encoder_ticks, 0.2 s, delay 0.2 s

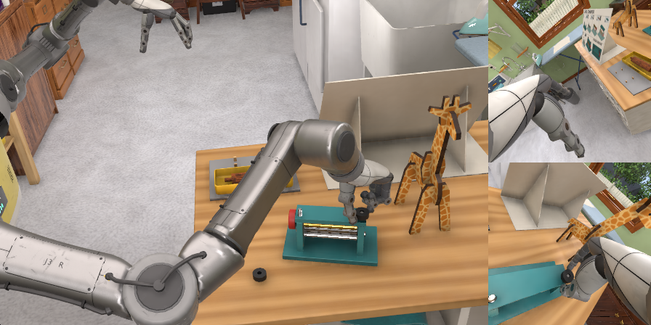R joints 65 37 -40 79 56 -75 18, 815 -168 112, 0 -1 -100, 90 43 -1, 19, tips 15 26 134, 17 75 136, 7 47 80, -11 43 71. L joints 15 82 22 130 82 -96 40, 490 464 266, 0 0 -100, -100 0 0, 104, tips 9 10 133, 25 -112 135, 6 -113 135, -11 -113 131. Torso joints 642. Camera 510 -903 758, 10 83 -55, 98 -17 -8
2791,2466,1590,2942,2689,1199,2255,19,15,26,134,17,75,136,7,47,80,-11,43,71,2220,2979,2301,3522,2982,959,2502,104,9,10,133,25,-112,135,6,-113,135,-11,-113,131,642

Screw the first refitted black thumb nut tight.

2827,2462,1619,2832,2895,1202,1892,19,14,26,134,17,75,136,7,47,80,-11,43,71,2220,2979,2302,3522,2982,959,2502,104,9,10,133,25,-112,135,6,-113,135,-11,-113,131,642
